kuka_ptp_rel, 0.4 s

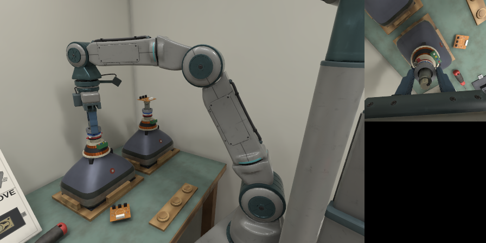R joints -27 23 6 71 -2 87 -45, 516 279 999, 0 0 -100, -98 20 0, 45. Torso joints 319. Camera -140 489 1247, 69 -64 -33, -67 -74 2

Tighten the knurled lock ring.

PTP_REL {A1 -6.85, A2 -0.20, A3 -10.28, A4 0.51, A5 4.00, A6 -0.35, A7 43.46}
GRIP(41.1)
SET_torso({t1 1.0})
